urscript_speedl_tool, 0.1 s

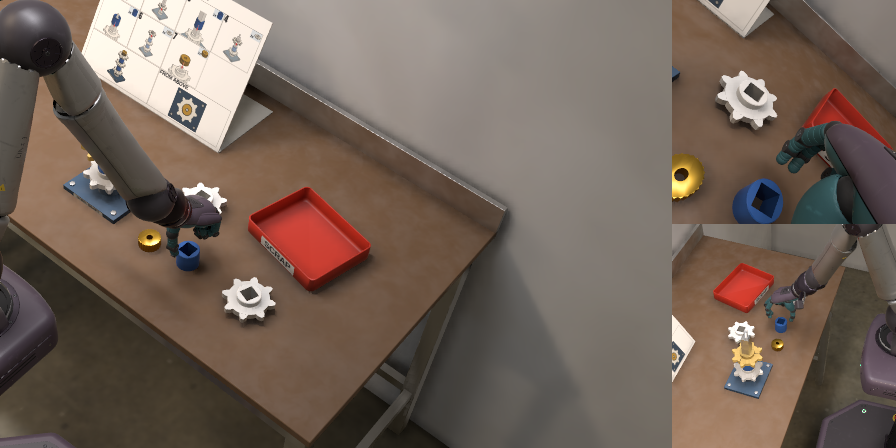R -90 1252 1092, 0 100 0, 59 0 81, 61, tips 15 9 124, 24 85 125, 7 85 126, -10 40 66, -22 39 60. Camera 1320, 11 73 68, 99 -15 0

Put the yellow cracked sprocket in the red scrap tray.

speedl(in_tool([0.095, 0.053, -0.094, -0.01, 0.36, -0.27]), a=5)
rq_move(77)
set_thumb([0.000, 0.000, 0.000])
set_index([0.000, 0.000, 0.000])
set_middle([0.000, 0.000, 0.000])
set_ring([0.000, 0.000, 0.000])
set_little([0.000, 0.000, 0.000])
